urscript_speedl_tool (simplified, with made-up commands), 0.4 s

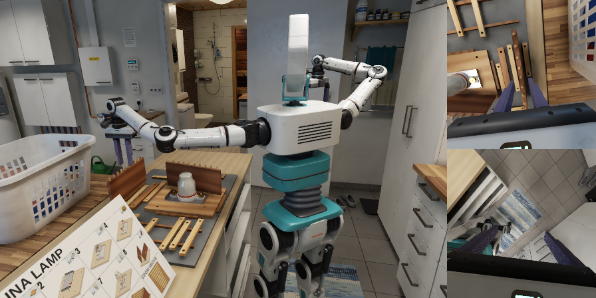R 511 327 1601, 0 100 0, 91 0 42, 128. L -458 463 1196, 0 100 0, -97 0 24, 38. Base. Camera 647, -1 33 94, 100 3 0

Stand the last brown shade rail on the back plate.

right: speedl(in_tool([0.000, 0.000, 0.000, 0.00, 0.00, 0.00]), a=5)
right: rq_move(0)
left: speedl(in_tool([-0.005, -0.002, 0.035, 0.00, 0.00, 0.00]), a=5)
left: rq_move(179)
set_base([0.000, 0.000, 0.000])
